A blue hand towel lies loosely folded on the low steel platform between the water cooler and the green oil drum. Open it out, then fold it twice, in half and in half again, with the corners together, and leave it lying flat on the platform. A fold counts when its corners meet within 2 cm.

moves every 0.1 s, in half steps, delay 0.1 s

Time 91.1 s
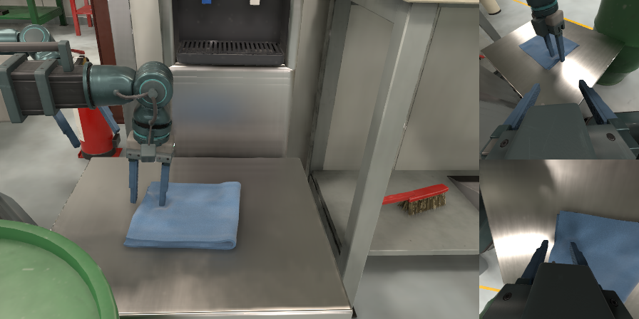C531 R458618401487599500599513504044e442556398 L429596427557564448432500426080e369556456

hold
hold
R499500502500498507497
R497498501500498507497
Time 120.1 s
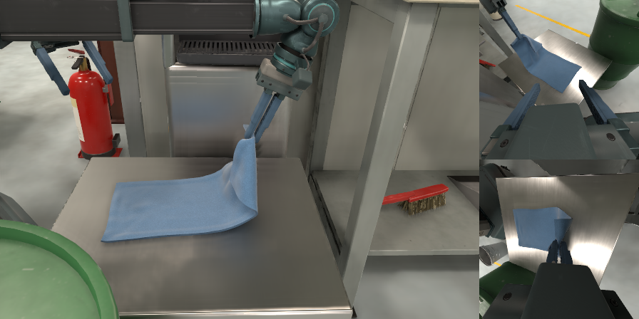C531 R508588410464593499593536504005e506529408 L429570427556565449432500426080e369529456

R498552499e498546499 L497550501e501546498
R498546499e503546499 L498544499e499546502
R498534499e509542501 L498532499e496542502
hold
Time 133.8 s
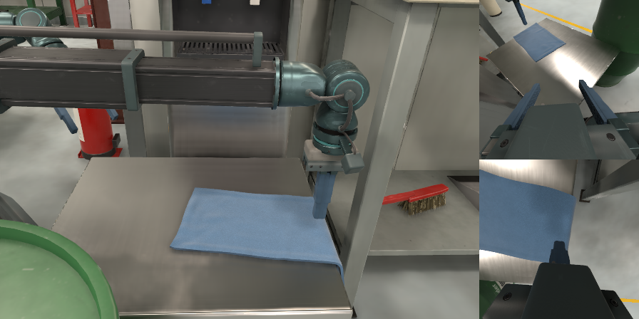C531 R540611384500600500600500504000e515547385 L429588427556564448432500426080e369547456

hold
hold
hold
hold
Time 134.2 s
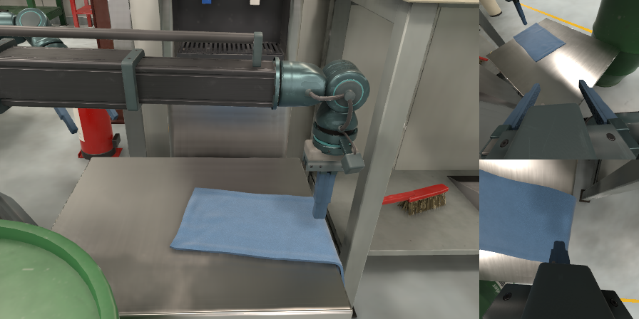C531 R540611384500600500600500504000e515547385 L429588427556564448432500426080e369547456

hold
hold
R486496504500502500540
R472496505500502500540
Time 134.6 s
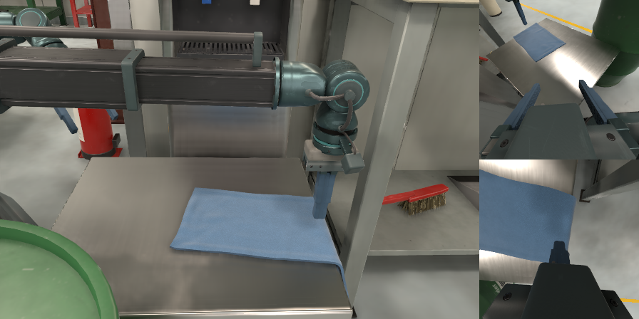C531 R540611384500600500600500504000e514547385 L429588427556564448432500426080e369547456

R459496506501504498540
R455496506501504498540
R449496508500504500540
R445496507500504500540
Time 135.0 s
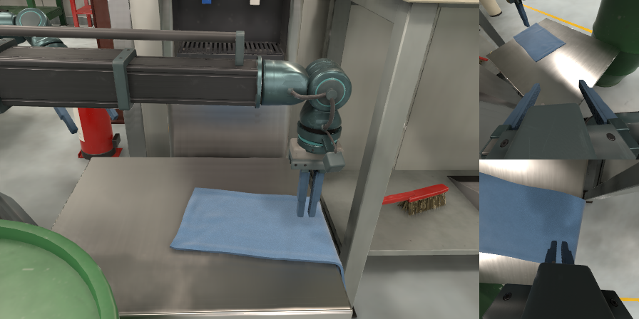C531 R531610386500600501600500501024e505547386 L429588427556564448432500426080e369547456

R442496508500504500539
R439496509500504500500
R437496509500506500500
R437496509500506500500
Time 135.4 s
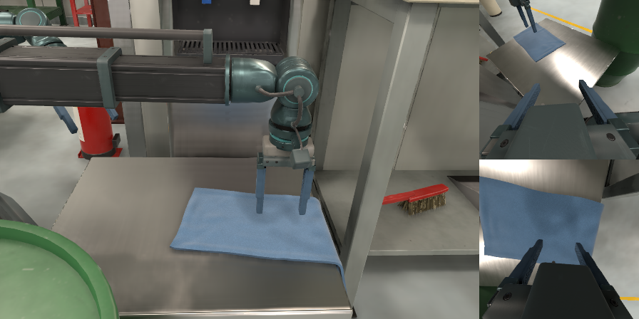C531 R519610388500600501600500498070e492547387 L429588427556564448432500426080e369547456

R438496508500506500500
R440496507
R442496508500504500500
R445496507500506500500
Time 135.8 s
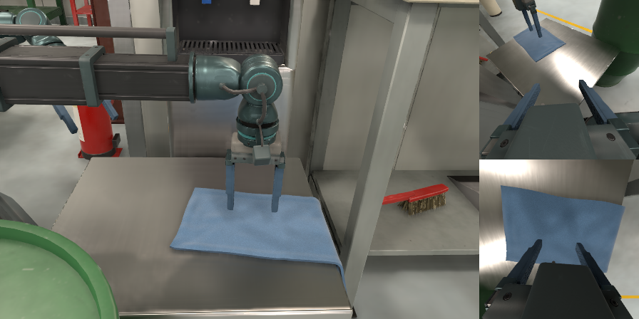C531 R505610390501600501600499494070e480547389 L429588427556564448432500426080e369547456

R448496507
R451496509499504502500
R458496508
R467496504500502500500
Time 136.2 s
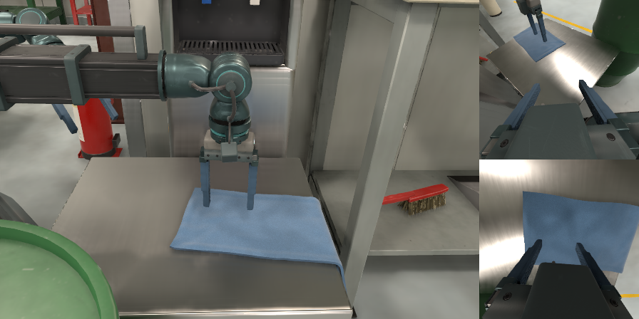C531 R496610391500600500600500491070e470547390 L429588427556564448432500426080e369547456

R480496502
hold
hold
R498496499
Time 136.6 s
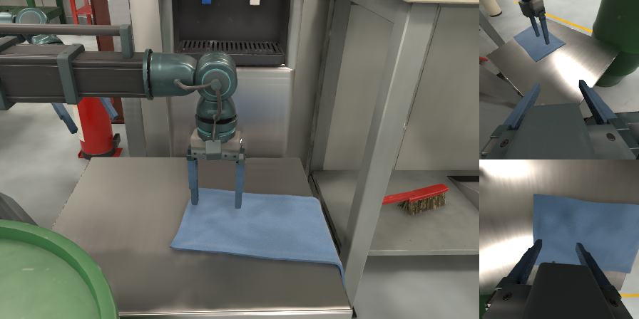C531 R493610391500600500600500490070e468547390 L429588427556564448432500426080e369547456

R498498499 L499498502
R498506499e500510500 L499508502e500510500
R500522500e500526500 L500524500e500526500
R500538500e500540500 L498538499e500540500
R499540502e500544500 L498540499e500544500
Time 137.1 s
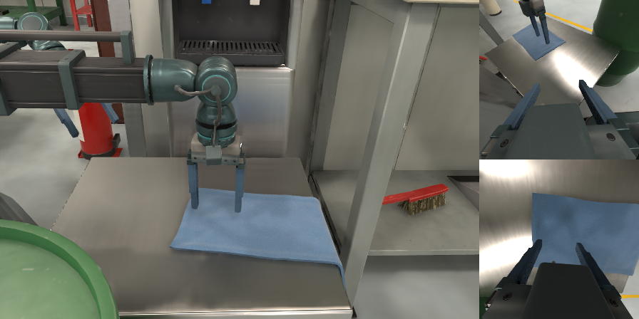C531 R493615391500600500600500490070e468552390 L429592427556564448432500426080e369552456

R497532501e500534500 L497532501e500534500
Re500518500 Le500518500
L499502502
R500500500
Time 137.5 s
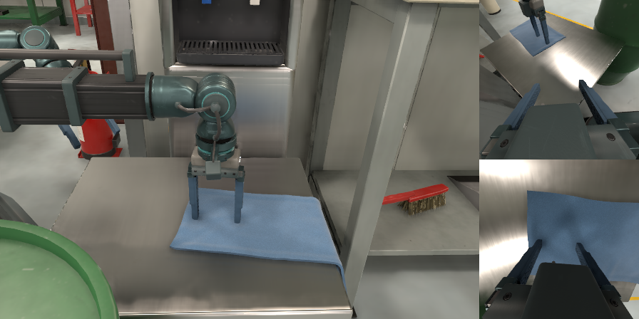C531 R493619391500600500600500490070e468556390 L429597427556564448432500426080e369556456

hold
hold
R490498501
R480498502500498500500
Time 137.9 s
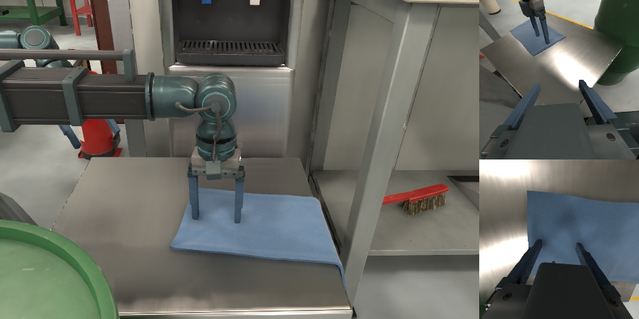C531 R492619391501600500600499490070e467556390 L429597427557564448432500426080e369556456

R472498505500496500500
R466498506500494500500
R464498507500492500500
R462498506500492500500
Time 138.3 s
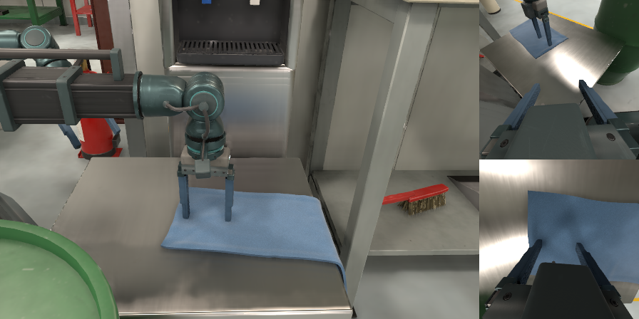C531 R486619393501600500600499495070e461556391 L429597427556564448432500426080e369556456

R460498505500494500500
R458498505500492500500
R455498506500492500500
R454498508502492501500
